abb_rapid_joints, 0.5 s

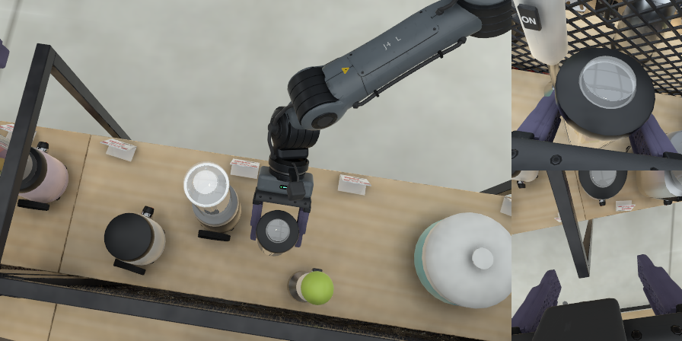R joints 149 0 146 65 84 73 -126, 531 -337 422, 0 0 -100, 0 -100 0, 94. L joints 108 30 -118 97 -44 -36 -30, 695 147 159, 82 0 -57, 0 -100 0, 71. Torso joints 713. Base. Camera 785 118 1069, -22 -3 -98, -15 99 1
T_ROB_R: MoveAbsJ [148.8,0.0,146.5,65.1,84.0,73.2,-125.8], vmax, fine, tool0;
T_ROB_R: g_MoveTo 94.0;
T_ROB_L: MoveAbsJ [108.1,29.7,-118.2,96.6,-44.2,-36.2,-30.3], vmax, fine, tool0;
T_ROB_L: g_MoveTo 70.8;
Set_torso [713.5];
Set_base [0.0,0.0,0.0];

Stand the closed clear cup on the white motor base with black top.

T_ROB_R: MoveAbsJ [148.8,0.1,146.7,64.9,84.0,73.4,-125.7], vmax, fine, tool0;
T_ROB_L: MoveAbsJ [116.9,32.6,-112.9,118.0,-62.7,-38.0,-11.5], vmax, fine, tool0;
T_ROB_L: g_MoveTo 61.2;
Set_base [0.0,0.1,0.0];
